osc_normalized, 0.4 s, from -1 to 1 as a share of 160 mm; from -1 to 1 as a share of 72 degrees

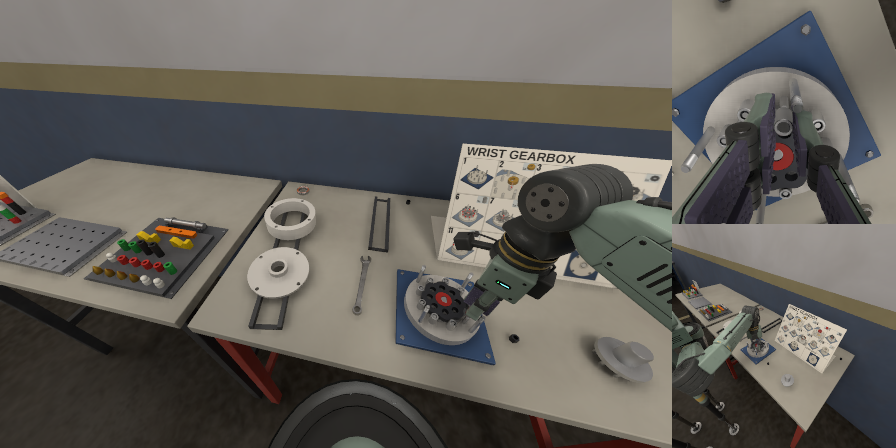R 495 -194 94, 0 0 -100, -85 52 0, 12. Base. Head 12 42. Camera 238 17 488, 73 15 -67, 21 -98 0

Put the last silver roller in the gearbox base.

[-0.010, -0.007, -0.050, -0.019, 0.007, 0.000, 1.00, 0.000, 0.000, 0.000, 0.000, 0.000]
